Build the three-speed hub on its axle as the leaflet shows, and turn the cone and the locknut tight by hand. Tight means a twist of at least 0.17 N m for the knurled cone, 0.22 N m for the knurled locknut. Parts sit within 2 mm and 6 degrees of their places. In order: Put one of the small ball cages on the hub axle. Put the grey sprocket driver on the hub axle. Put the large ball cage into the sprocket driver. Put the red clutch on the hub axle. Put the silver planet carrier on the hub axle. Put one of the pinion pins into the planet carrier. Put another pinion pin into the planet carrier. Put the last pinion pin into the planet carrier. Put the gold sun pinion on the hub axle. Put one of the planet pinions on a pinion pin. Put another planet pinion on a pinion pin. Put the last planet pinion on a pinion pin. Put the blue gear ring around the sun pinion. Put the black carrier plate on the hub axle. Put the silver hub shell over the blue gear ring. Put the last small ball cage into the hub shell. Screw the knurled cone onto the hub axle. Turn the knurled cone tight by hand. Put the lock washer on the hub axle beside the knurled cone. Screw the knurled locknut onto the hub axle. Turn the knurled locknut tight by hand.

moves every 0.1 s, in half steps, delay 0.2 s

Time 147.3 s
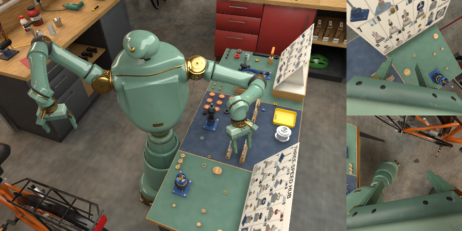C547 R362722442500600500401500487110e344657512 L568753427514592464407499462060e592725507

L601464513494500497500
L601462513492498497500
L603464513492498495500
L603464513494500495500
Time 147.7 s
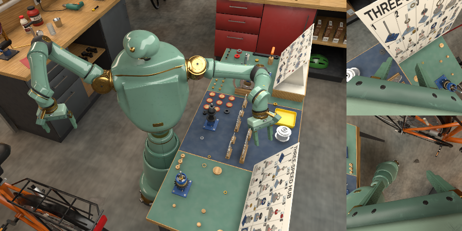C547 R362722442500600500401500487110e344657512 L591745429516590460408499462060e595719519

L601462513494500497500
L587466512492500497500
L571480510
L552506506496498496500
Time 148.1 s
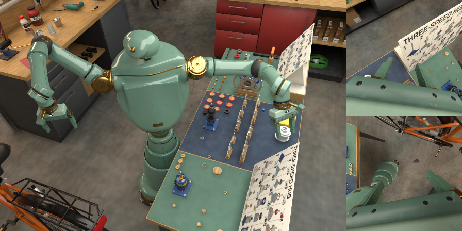C547 R362722442500600500401500487110e344657512 L613737432517588455407499462060e595716523

L534534503
L516562501498500498500
L504584500
L500598500
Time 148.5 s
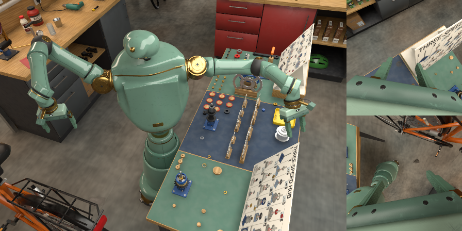C547 R362722442500600500401500487110e344657512 L621744433519587454408500462060e596716526

L498606500
L498608502
L498608502
L498608500
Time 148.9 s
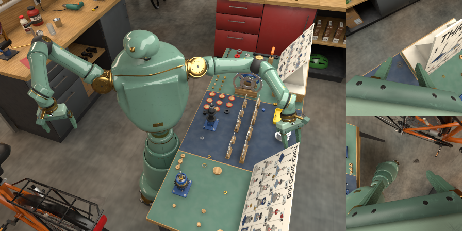C547 R362722442500600500401500487110e344657512 L621767433519587454408500462060e596716529

L498610500
L498610500
L498608500
L496604502
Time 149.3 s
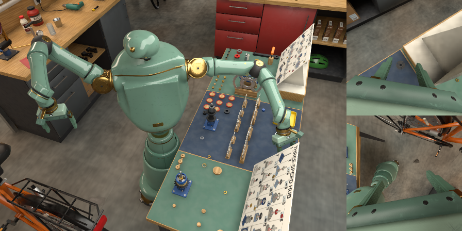C547 R362722442500600500401500487110e344657512 L622791433519587454408500462060e595724526

L496598502
L498578502
L498554502
L498526500
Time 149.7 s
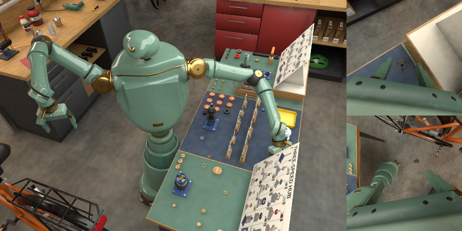C547 R362722442500600500401500487110e344657512 L621812433519587454407500462060e593734521

L500508500
hold
hold
L500512500
L500524498
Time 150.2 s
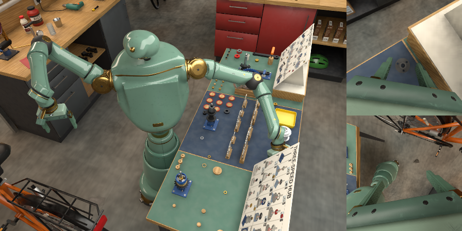C547 R362722442500600500401500487110e344657512 L621816433519587454408500462060e592736520

L500528498
L500524500
L500514500
hold
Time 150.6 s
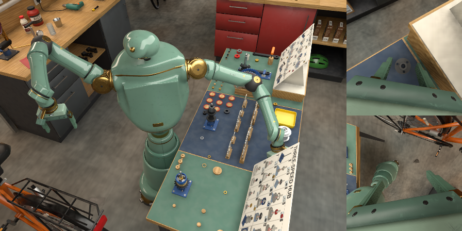C547 R362722442500600500401500487110e344657512 L621821432519587454408500462060e591740519

L500498500
hold
L500498502500500500477
hold
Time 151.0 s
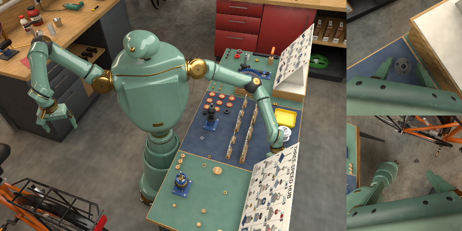C547 R362722442500600500401500487110e344657512 L621822432519587454408500462060e591740518

L500500500
hold
L500496500500500500492
L500482500
L500468500
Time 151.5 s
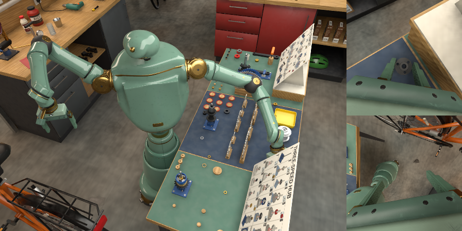C547 R362722442500600500401500487110e344657512 L621822433519587454408500462043e591740519

L500464500
L500470500
L500484502
hold
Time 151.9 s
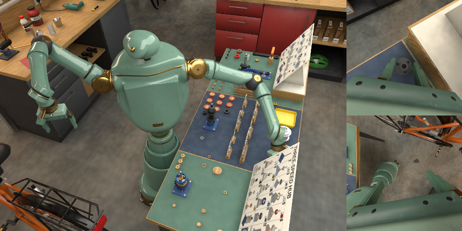C547 R362722442500600500401500487110e344657512 L622815432519587454408500462043e592736520

hold
L500472500
L500440500
L500416500
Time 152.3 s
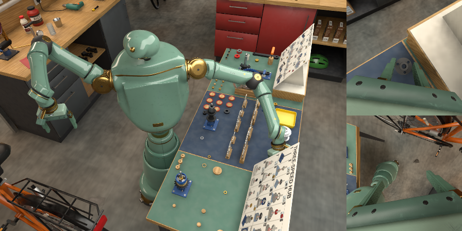C547 R362722442500600500401500487110e344657512 L621812432519587454408500462043e593734521

L500402500
L500396500
L500392500
L500392500
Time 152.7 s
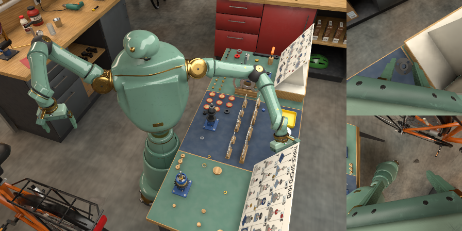C547 R362722442500600500401500487110e344657512 L622792432519586454408500462043e595724526

L500392500
L500392498
L500392498
L500392500
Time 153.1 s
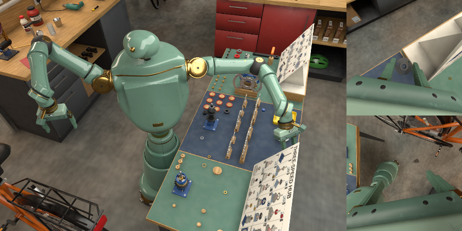C547 R362722442500600500401500487110e344657512 L621768432519586454408500462043e596717529

L500392500
L500396500
L500404500
L496422500
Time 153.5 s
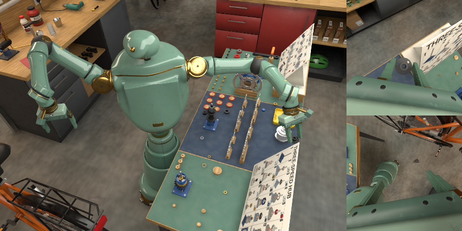C547 R362722442500600500401500487110e344657512 L621745433519587454408500462043e596716526

L486444501
L470480503
L453516506
L439544509
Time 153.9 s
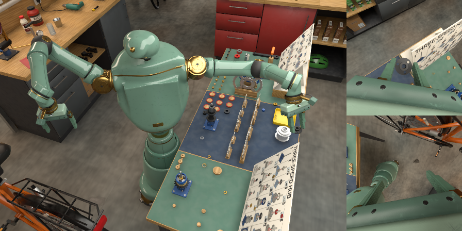C547 R362722442500600500401500487110e344657512 L618733433519587454408500462043e595717523

L427560512
L419566511
L417566511
L417568511
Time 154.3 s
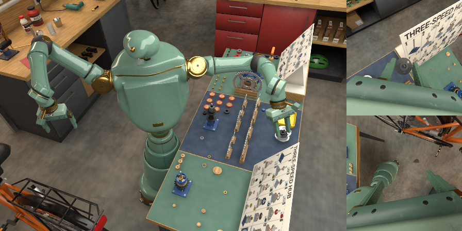C547 R362722442500600500401500487110e344657512 L603745435520586454408501461043e596712531

L419568511
L419568511
L419566511
L417566511
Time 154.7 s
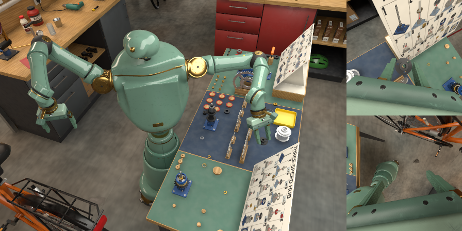C547 R362722442500600500401500487110e344657512 L585760437520587454408500462043e596713532

L419566511
L419566511
L419566511e493552459
L419566511
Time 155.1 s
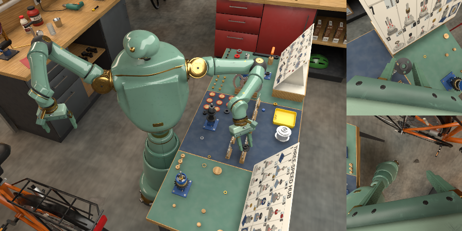C547 R362722442500600500401500487110e344657512 L566775440519587454408500462043e595722526

L419566511
L419568513
L419566513
L419566511
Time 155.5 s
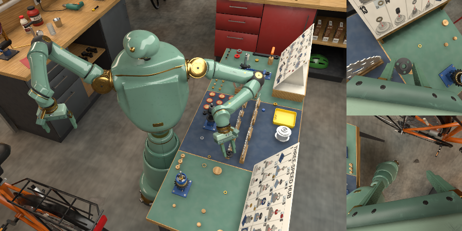C547 R362722442500600500401500487110e344657512 L548791442519587454408500462043e591737516

L419566511
L419566511
L419564511
L431556512
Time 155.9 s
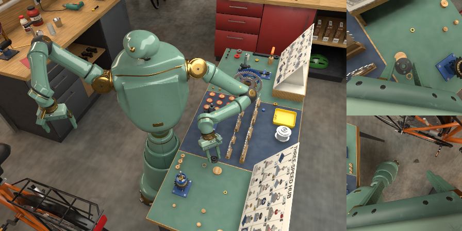C547 R362722442500600500401500487110e344657512 L530806445519587454408500462043e581755508

L443550511
L463544507
L482536502500500502500
L494520501
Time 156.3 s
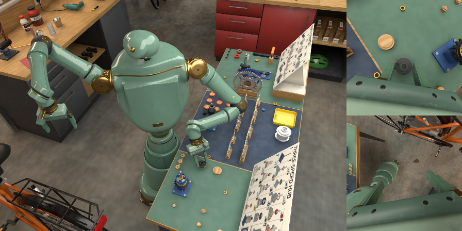C547 R362722442500600500401500487110e344657512 L517817447520587454408500462043e571766505

hold
hold
hold
L500508500
L500514500
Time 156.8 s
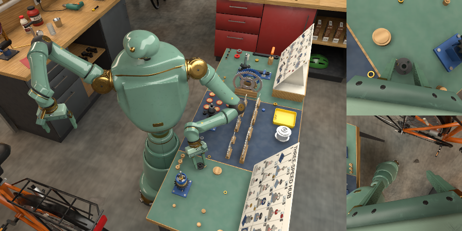C547 R362722442500600500401500487110e344657512 L517820447519587454408500462043e571767505

L500510502
L500508502
hold
hold
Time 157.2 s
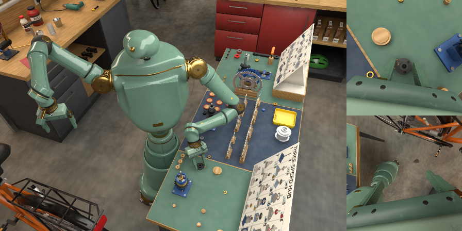C547 R362722442500600499401500487110e344657512 L517821447519586453408500462043e570768506

L500508502502500500517
hold
hold
hold
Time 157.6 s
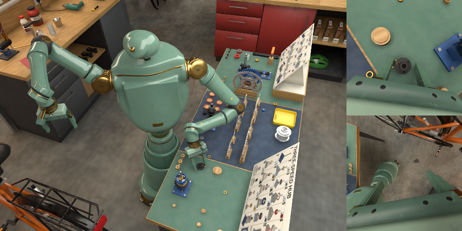C547 R362722442500600500401500487110e344657512 L516821447520586454408501462060e570768505

L502502500
L502486502504500504500
L502468502508500505500
L502472500515500507500
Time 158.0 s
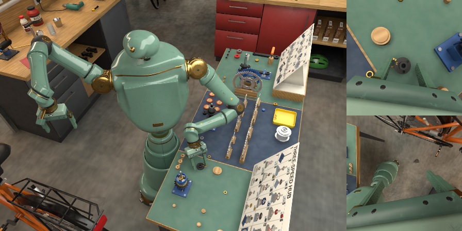C547 R362722442500600500401500487110e344657512 L516820447519587455408500462060e570767505

L500490502521500510500
L500498502527500510500
L500498502531500513500
L498496504531500513500
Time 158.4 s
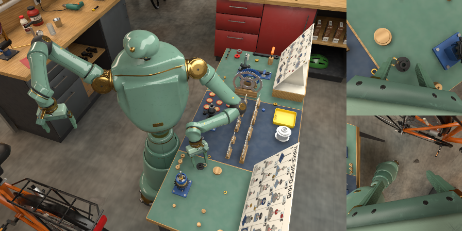C547 R362722442500600500401500487110e344657512 L517817447513594469408500462060e572764502

L498496504531500513500
L498498504527500512500
L498498504523500510500
L500502502515500507500
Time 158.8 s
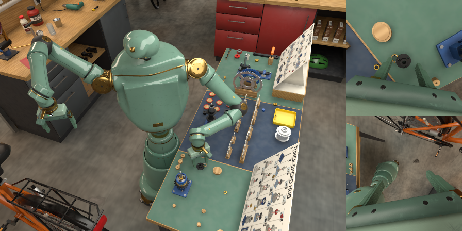C547 R362722442500600500401500487110e344657512 L516816448504600492408500462060e572761497

L500506502510500505500
L500506502
hold
hold
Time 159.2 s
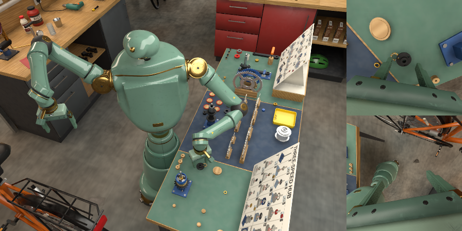C547 R362722442500600500401500487110e344657512 L516817448500600500408500462060e571761495

hold
L500510502
L500522502
L500526502
L500522502
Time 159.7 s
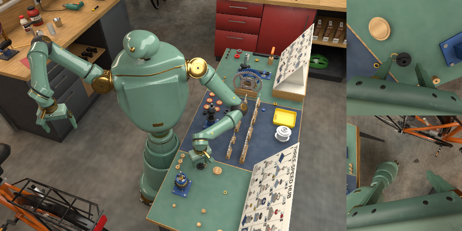C547 R362722442500600500401500487110e344657512 L516819449500600500408500462060e571762496

L500512500
hold
hold
hold
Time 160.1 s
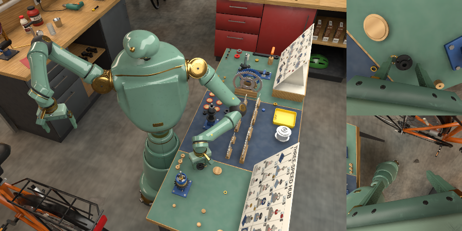C547 R362722442500600499401500487110e344657512 L516822449500600500408500462060e570763497

L500504500
L500506498500500502477
hold
hold
L500500498500500500500
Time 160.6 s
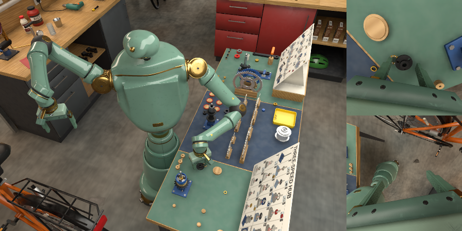C547 R362722442500600499401500487110e344657512 L516822448500600500408501462043e570763496

hold
hold
hold
hold
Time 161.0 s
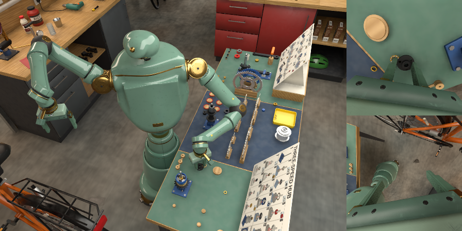C547 R362722442500600500401500487110e344657512 L516822448500600501408501462037e570763496

L502488500500498500500
L500478500498496500523
L500484500498488500500
L498494500498478500500
L498498498498472500500
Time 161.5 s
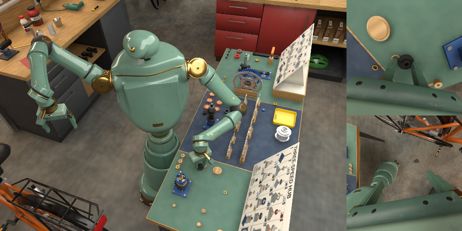C547 R362722442500600500401500487110e344657512 L516820448500600500409500459060e571762496

L498498500498466498500
L498498500498464498500
L498498498498464498500
L500498498496464498500
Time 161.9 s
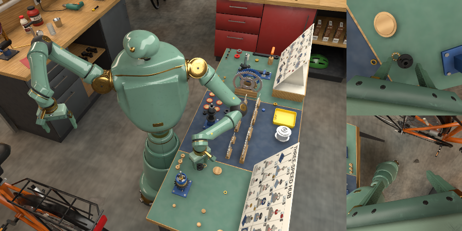C547 R362722442500600500401500487110e344657512 L516819448502600499421500439060e571762495

L500498498496466498500
L500498500498466498500
L500498500498464498500
L500498500498464498500
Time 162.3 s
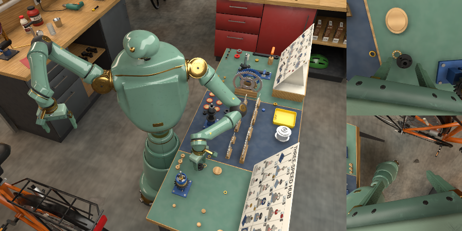C547 R362722442500600500401500487110e344657512 L516819448504600497440500420060e570762495

L498496498498464496500
L498496498498464496500
L500498500500466498500
L500498502500466498500e492506497
